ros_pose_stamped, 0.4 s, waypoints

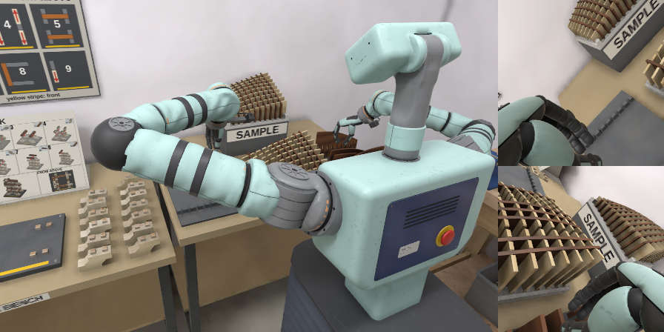R 494 -264 142, 4 4 -100, 81 58 5, 12, tips 13 27 105, 18 51 106, 3 51 105. L 461 241 221, 1 0 -100, -100 0 -1, 12, tips 13 -27 105, 18 -51 105, 3 -52 105. Base. Camera -317 493 658, 77 -36 -52, -40 -91 4
right_pose: {position: {x: 0.4944, y: -0.2644, z: 0.1415}, orientation: {x: 0.459, y: 0.888, z: 0.025, w: 0.008}}
right_gripper: {position: 0.0117}
right_thumb: {thumb_x: 0.0126, thumb_y: 0.0271, thumb_z: 0.1045}
right_index: {index_x: 0.0176, index_y: 0.0514, index_z: 0.1058}
right_middle: {middle_x: 0.0031, middle_y: 0.0514, middle_z: 0.1054}
left_pose: {position: {x: 0.4613, y: 0.2411, z: 0.2212}, orientation: {x: -0.707, y: 0.707, z: -0.003, w: 0.002}}
left_gripper: {position: 0.0118}
left_thumb: {thumb_x: 0.0130, thumb_y: -0.0271, thumb_z: 0.1050}
left_index: {index_x: 0.0183, index_y: -0.0513, index_z: 0.1050}
left_middle: {middle_x: 0.0031, middle_y: -0.0518, middle_z: 0.1052}
base: {forward: 0.0000, left: 0.0000, turn_left: 0.000}

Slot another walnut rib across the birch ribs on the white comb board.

right_pose: {position: {x: 0.4759, y: -0.3363, z: 0.1260}, orientation: {x: 0.654, y: 0.756, z: 0.015, w: 0.013}}
right_gripper: {position: 0.0113}
right_thumb: {thumb_x: 0.0119, thumb_y: 0.0277, thumb_z: 0.1045}
right_middle: {middle_x: 0.0031, middle_y: 0.0507, middle_z: 0.1054}
left_pose: {position: {x: 0.4611, y: 0.2410, z: 0.2213}, orientation: {x: -0.707, y: 0.707, z: -0.003, w: 0.002}}
left_gripper: {position: 0.0121}
left_thumb: {thumb_x: 0.0131, thumb_y: -0.0272, thumb_z: 0.1050}
left_middle: {middle_x: 0.0030, middle_y: -0.0521, middle_z: 0.1055}
base: {forward: 0.0000, left: -0.0002, turn_left: 0.000}
